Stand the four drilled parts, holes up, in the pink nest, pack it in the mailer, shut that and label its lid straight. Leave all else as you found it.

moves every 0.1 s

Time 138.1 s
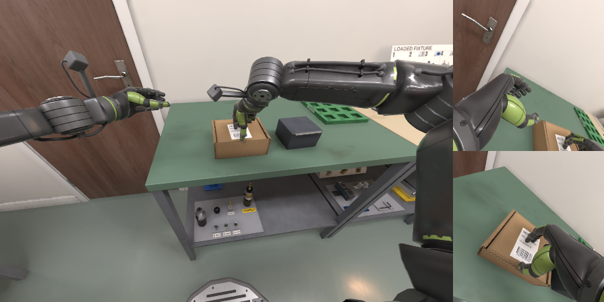C541 R511571356500600503485497599051t515519624i524580625m506591625r490540560l479541554e588523306 L450548364584529546548500412051t515486624i521420625m504420625r488420621l473418609e377530260 E492541

R502502494t500507499i500494500m500491500r500501497l500501498
R502502495t500507499i500494499m500491500l500500498
Rt500507499i500493499r500501498l500500498
Rt500506499i499494499m500494499l500501498
Rt500505500i500496500m500494500r499501499
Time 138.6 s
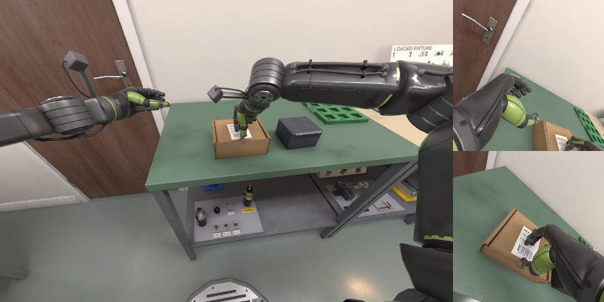C541 R511572355500600502485498599033t515528623i523571624m506581624r490541557l478542551e589523305 L450548364584529546548500412051t515486624i521420625m504420625r488420621l473418609e377530260 E492541

Rt500504500i500496500m500494500r499501499
Rt500504500i500496500m500496500r499501499
R501499499500500500500t500504500i500495500m500496500r500501499
Rt500504499i500495500m500496500
R501498499m500497500
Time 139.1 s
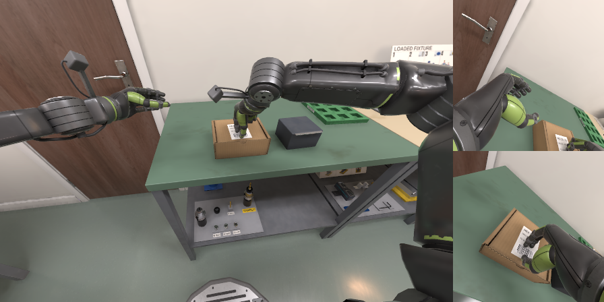C541 R511572355500600502485498599020t516535622i523565625m506574624r490543556l478542551e589523305 L451548364584529546548500412051t515486624i521420625m504420625r488420621l473418609e377530260 E492541

R501493498t500503500i500496500m500496500
R500487498t500503500
R501480499t500500501i500499500r500500501l501499501
R502474499501500500500t500493501i500504500r500497503l501498505
R507471497504500501500t499480502i500515501m500508501r500498506
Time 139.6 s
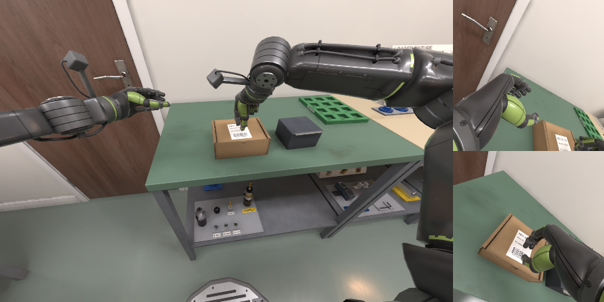C541 R512562354500600503485497599020t516533623i523565625m506570624r490541558l479540554e589520304 L451548364584529546548500412051t515486624i521420625m504420625r488420621l473418609e377530260 E492541

R515471494508500502500t499488502i500506501m500500501l501498506
R523471491513500502500t500483501i500514501m500510501r500500503l500499504
R529472490517501502500t500496500i500502500m500501500r500500502l500499503e532498475
R531473489518501503500t500487500i500513500m500512500r500500502
R530475489517500503500t500499500i500501500m500501500r500500502l500500501
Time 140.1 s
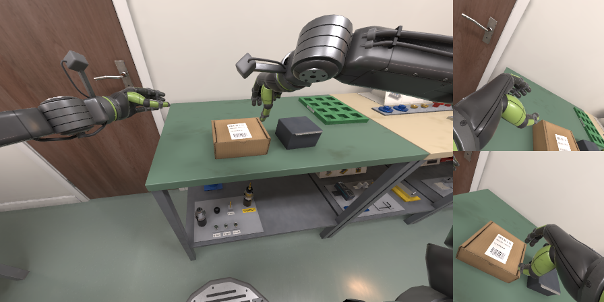C541 R525548351495595530486469594054t515513625i524582626m506582626r490540564l479539559e603519293 L450548364584529546548500412051t515486624i521420625m504420625r488420621l473418609e377530260 E492541

R524481491513500502500t500488500i500511500m500511500r500500502
R515487494508500501500m500509500r500500502
R507492497504500500500i500508499
R502496498502500500500
hold
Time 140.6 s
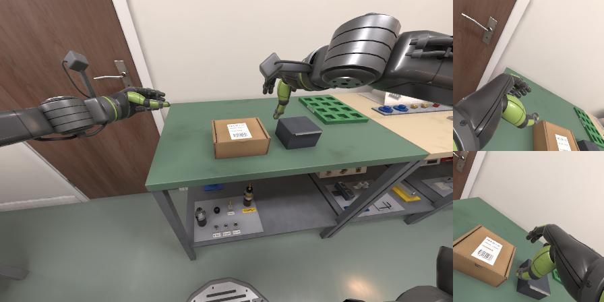C541 R531543349494591541487459590072t515503625i524591625m506591626r490540566l479539559e610523287 L450548364584529546548500412051t515486624i521420625m504420625r488420621l473418609e377530260 E492541

hold
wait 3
R500500499
hold
hold
hold
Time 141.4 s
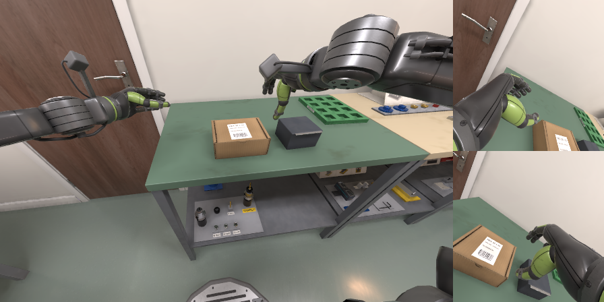C541 R531543350494591541487459590073t515503625i524591625m506591626r490540566l479539559e610523287 L450548364584529546548500412051t515486624i521420625m504420625r488420621l473418609e377530260 E492541

hold
hold
hold
hold
hold
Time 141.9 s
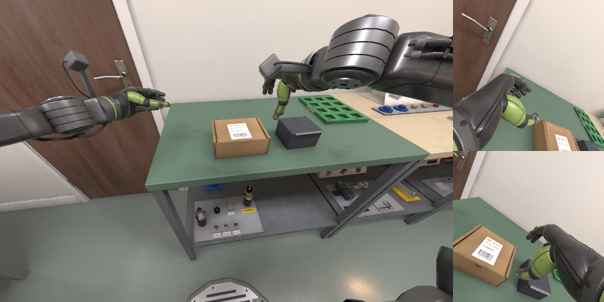C541 R531543350494591541487459590073t515503625i524591625m506591626r490540566l479539559e610523287 L450548364584529546548500412051t515486624i521420625m504420625r488420621l473418609e377530260 E492541

done
